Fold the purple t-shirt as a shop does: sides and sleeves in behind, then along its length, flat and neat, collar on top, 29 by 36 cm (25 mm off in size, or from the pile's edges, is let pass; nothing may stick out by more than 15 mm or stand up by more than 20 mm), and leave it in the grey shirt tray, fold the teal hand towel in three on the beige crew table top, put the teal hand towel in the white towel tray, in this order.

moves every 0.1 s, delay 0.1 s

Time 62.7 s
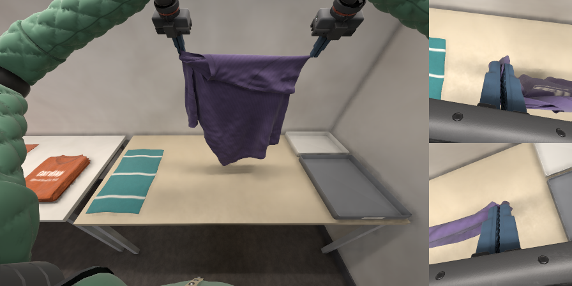C541 R592528400507585553599500487002e673535295 L470528413507585552599500487004e359532343

R503489501 L496489497
R502493501502501500500 L496493498501501500500
L498496499
L498498499501500500500
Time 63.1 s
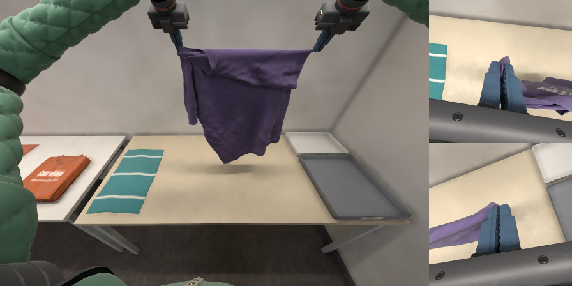C541 R593525401507583556599501486002e674534294 L469525413508583556599500486004e357531342

R500498498500500499500
hold
hold
hold
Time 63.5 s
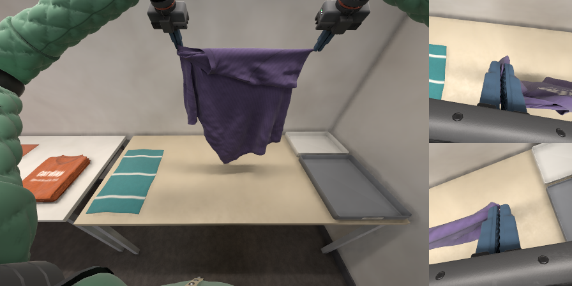C541 R593525401508583556599500487002e674534294 L469524413508582556599500487004e357531342

hold
hold
hold
hold
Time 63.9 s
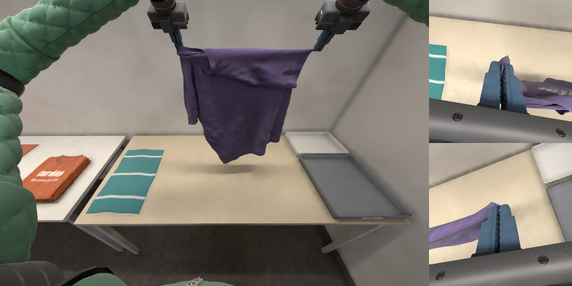C541 R593525401508582556599500487002e674534294 L469524413508582556599500487004e357531342

hold
hold
hold
hold
hold
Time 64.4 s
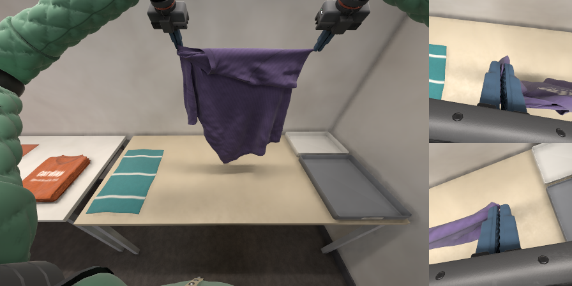C541 R593525401508582556599500487002e674534294 L469524413508582556599500487004e357531342

hold
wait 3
R497502498499502502500 L500498498
R495506497498503504500 L500497498
R494509497497504506500 L501497498
